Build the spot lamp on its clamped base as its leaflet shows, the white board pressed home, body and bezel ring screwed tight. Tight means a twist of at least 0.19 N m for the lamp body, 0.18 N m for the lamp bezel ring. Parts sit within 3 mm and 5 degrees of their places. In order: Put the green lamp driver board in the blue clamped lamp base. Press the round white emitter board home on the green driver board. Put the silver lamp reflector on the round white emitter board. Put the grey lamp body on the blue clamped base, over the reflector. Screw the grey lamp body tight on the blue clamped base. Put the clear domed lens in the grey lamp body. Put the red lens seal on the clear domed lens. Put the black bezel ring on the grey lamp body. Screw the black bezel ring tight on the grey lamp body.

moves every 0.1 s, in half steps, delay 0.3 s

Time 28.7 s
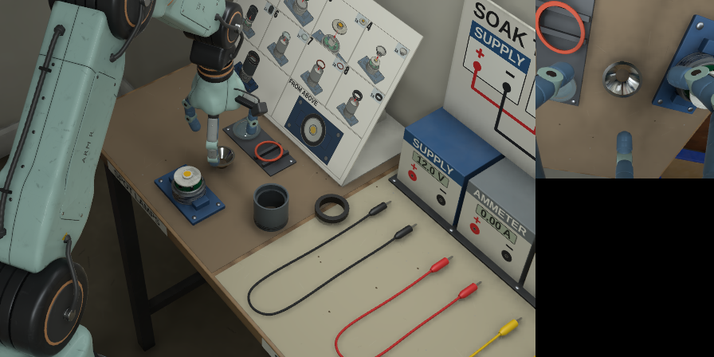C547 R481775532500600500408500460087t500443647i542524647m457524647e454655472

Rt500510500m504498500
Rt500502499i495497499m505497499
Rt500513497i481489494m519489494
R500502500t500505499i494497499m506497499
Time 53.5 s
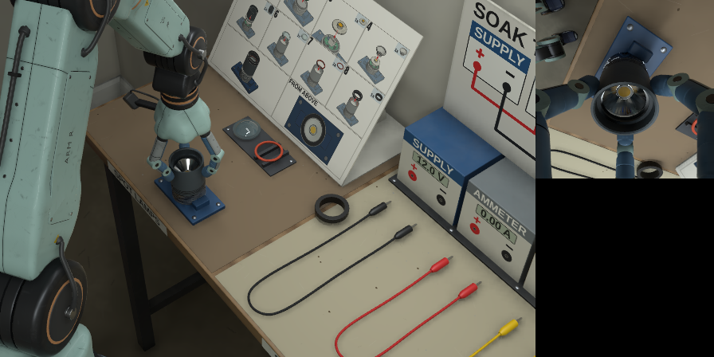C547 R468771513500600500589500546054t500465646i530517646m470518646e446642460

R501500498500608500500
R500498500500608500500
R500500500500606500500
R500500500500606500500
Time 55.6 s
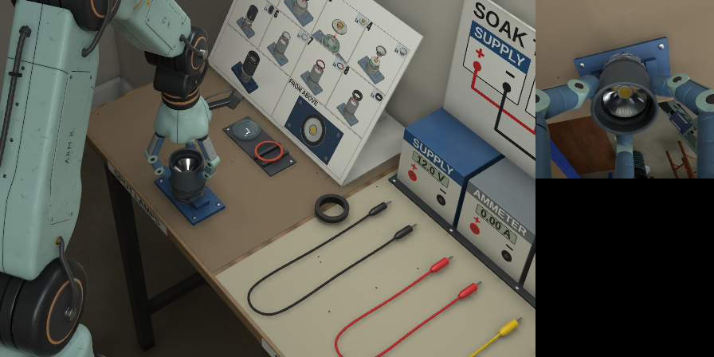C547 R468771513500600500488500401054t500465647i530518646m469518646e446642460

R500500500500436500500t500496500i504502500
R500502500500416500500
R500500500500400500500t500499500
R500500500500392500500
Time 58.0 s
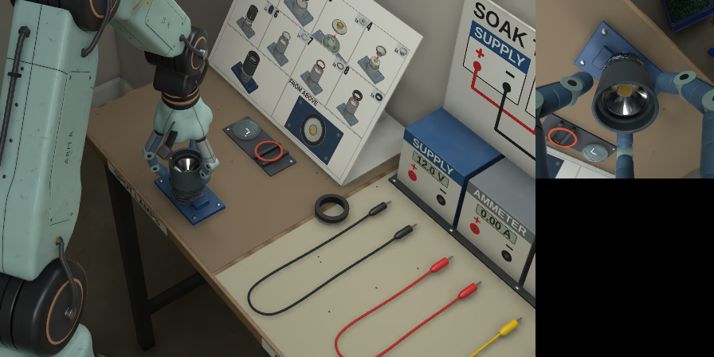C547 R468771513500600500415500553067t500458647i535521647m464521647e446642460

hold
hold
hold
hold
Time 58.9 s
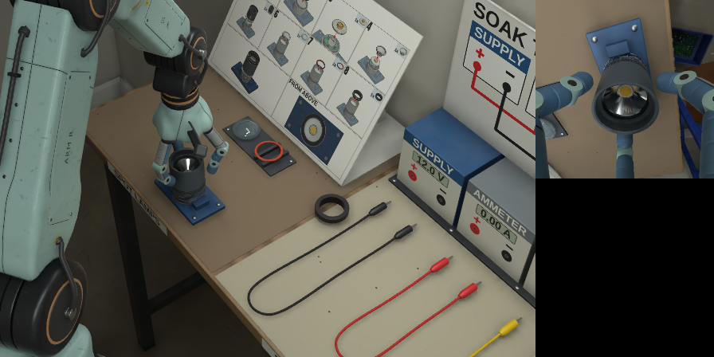C547 R468771513500600500401500514067t500458647i535521647m464521647e446642460

R498500499500502500500
R498500499500510500500t500505500i496497500m504497500
R500500500500520500500t500505500i496497500m505498500
R500500500500540500500t500501500i496498500m505498500
R500500500500564500500t500504499i494497499m505497499
R500500500500586500500t500509497i488495496m510493496
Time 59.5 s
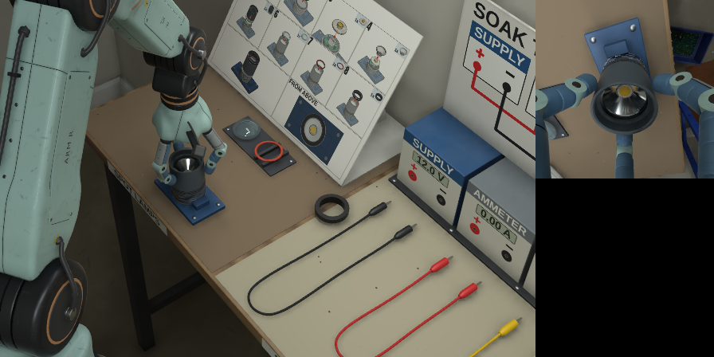C547 R468771513500600500402500519058t500463647i532518647m468518647e446642460

R501500498499600502500t500513496i484492494m515489494
R501500498499608502500
R502500501500606500500
R502500501500606500500
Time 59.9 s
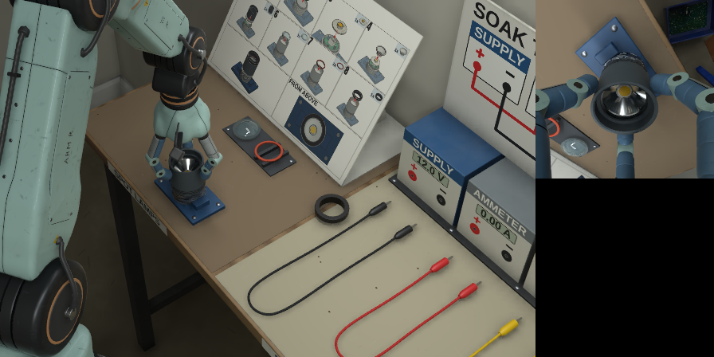C547 R468771513500600500426500567054t500465646i530517646m469518647e446642460

R502500501500608500500
R502500499500608500500
R501500498500606500500
R501500498500608500500
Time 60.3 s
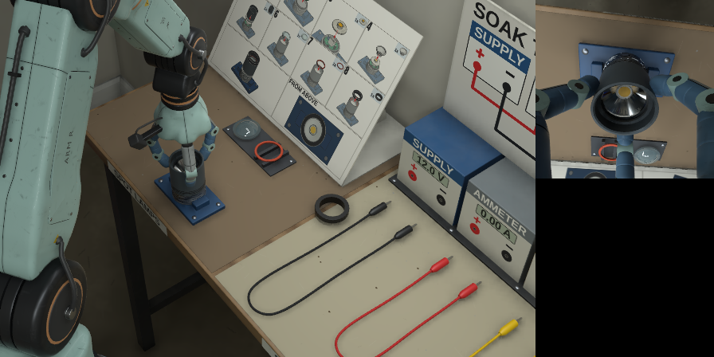C547 R468771513500600500498500600054t500465646i530517646m470518646e446642461

R501500498500606500500
R501500498500610500500
R501500498500606500500
R501500498500606500500
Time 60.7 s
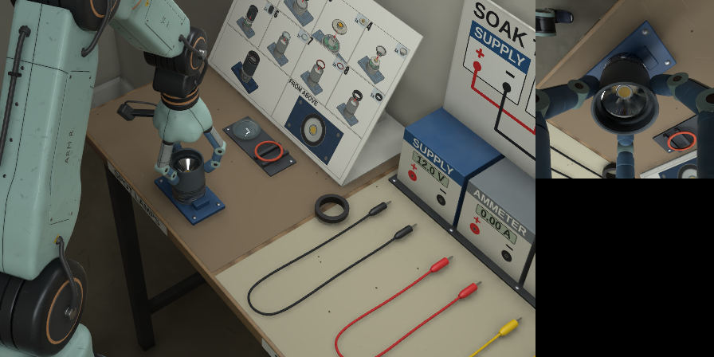C547 R468771513500600500571500570054t500465646i531517646m470518646e446642461

R501500498500606500500i484493495m513488495
R501500498500606500500
R501500498501606498500
R501500498501608498500
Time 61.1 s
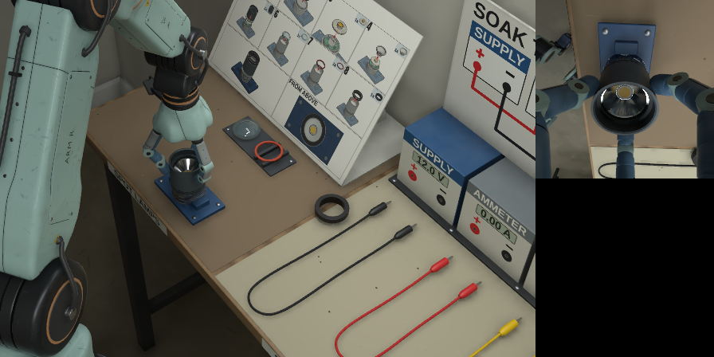C547 R468771513500600500600500495054t500465646i531517646m470518646e446642461

R501500498500608500500
R501500498500608500500
R498500499500604500500
R498500499500590500500
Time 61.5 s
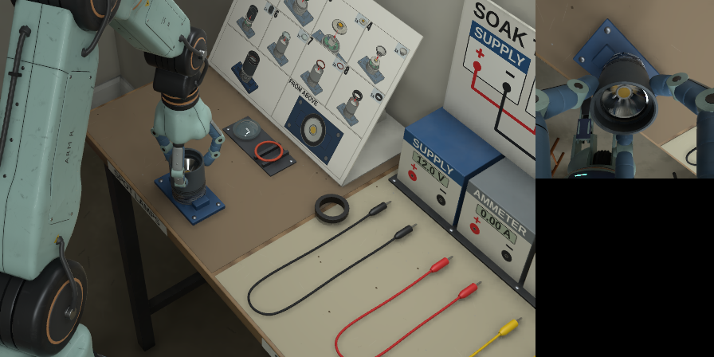C547 R468771513500600500565500424054t500465646i530517646m470517646e446642461

R500500500500568500500
R500500500500538500500
hold
hold
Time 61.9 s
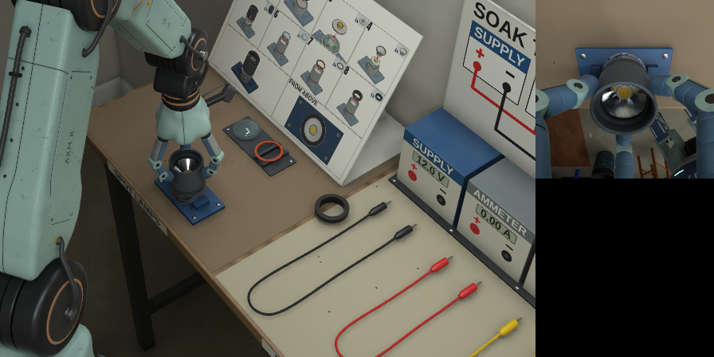C547 R468771512500600500499500400054t500464646i530517646m469517646e446642460

Rt500509498i489495497m511493497
R500500500500496500500t500503499i496498499m504497499
R500500500500490500500t500499500i501500500m499500500
R498500499500482500500t500497500i503501500m498502500
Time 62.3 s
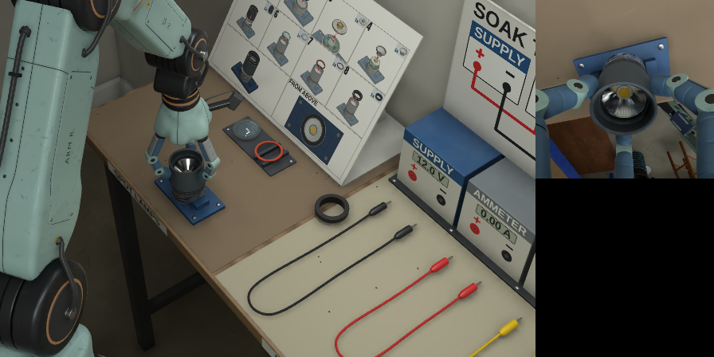C547 R468771512500600500488500401054t500464646i530517646m469517646e446642460

R498500499500460500500t500495500i504502500m496503500
R500500500500434500500
R500500500500410500500t500498500i503502500
R500500500500394500500m499501500
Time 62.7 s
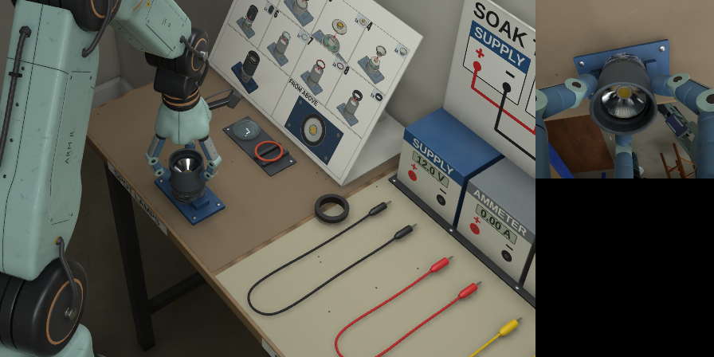C547 R468771512500600500499500400059t500462646i532518646m467518647e446642460

R500500500500388500500i502501500
R500500500500384500500m500501500
R500500500500382500500
R500500500500386500500
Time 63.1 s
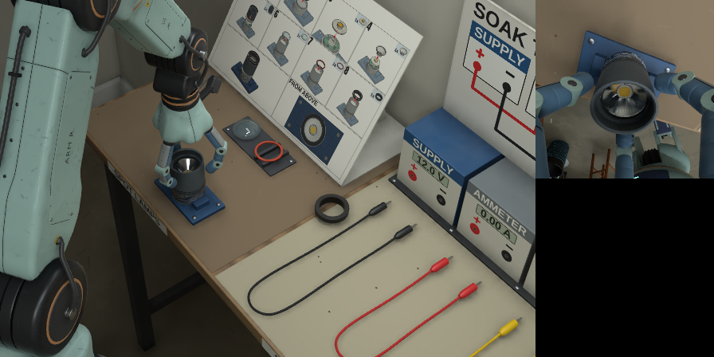C547 R468771512500600500564500423065t500459646i535520646m464520646e446642460

R502500501500386500500
R502500501500386500500
R500500500500384500500
R500500500500386500500
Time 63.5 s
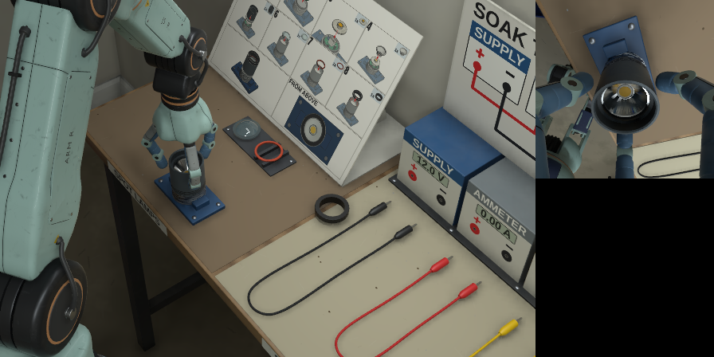C547 R468771512500600500600500501066t500459646i536520646m464521646e446642461

R500500500500384500500
R500500500500386500500
R500500500500384500500
R500500500500386500500
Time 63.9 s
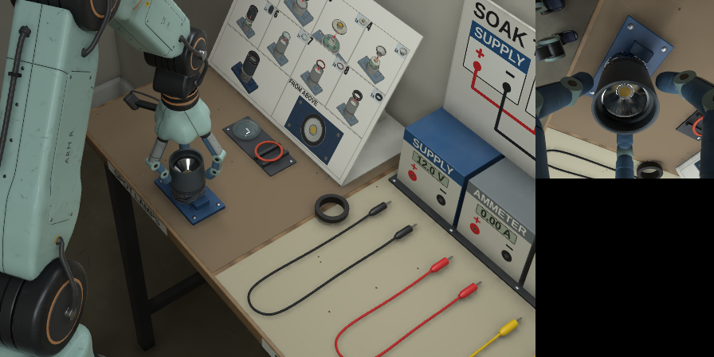C547 R468771512500600500563500578066t500459646i536520646m464521646e446642460

R500500500500384500500
R500500500500384500500
R500500500498384499500
R500500500498386499500
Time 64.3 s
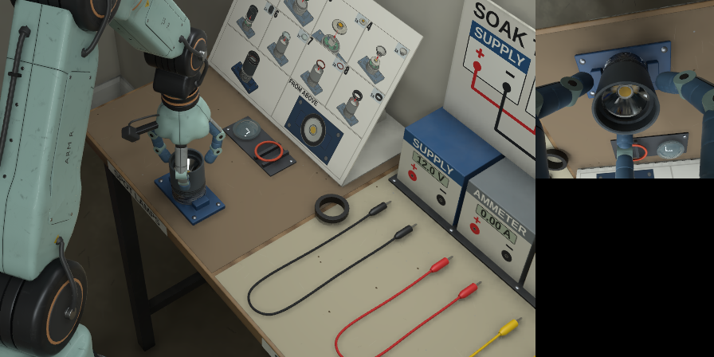C547 R468771513500600500482500598066t500459646i536520646m464521646e446642460

R500500500500386500500
R500500500500384500500
R500500500500386500500
R500500500500390500500
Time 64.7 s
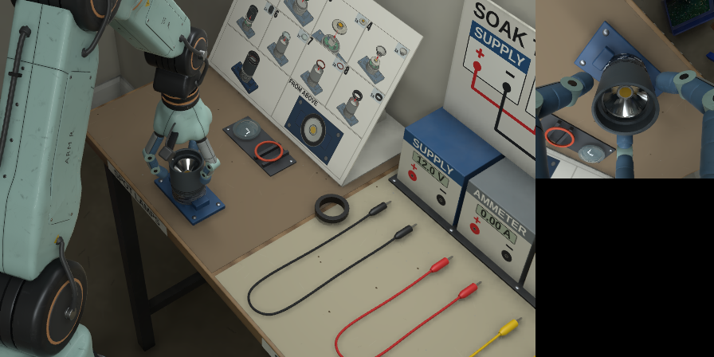C547 R468771512500600500412500548066t500459646i536520646m464521646e446642460

R500500500500408500500
R500500500500430500500
R500500500500462500500
R500500500500488500500
